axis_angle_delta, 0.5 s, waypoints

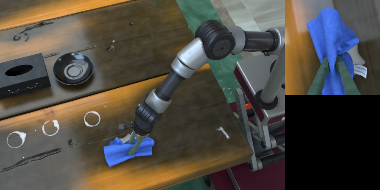R -10 688 783, -1 26 -97, 100 0 -1, 6. Camera -688 908 2354, 49 -19 -85, -32 -95 2

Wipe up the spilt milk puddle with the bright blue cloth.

position: 0.0 1.8 -0.2; rotation: 0.97 -0.21 -0.15 0.2; gripper: 0.7
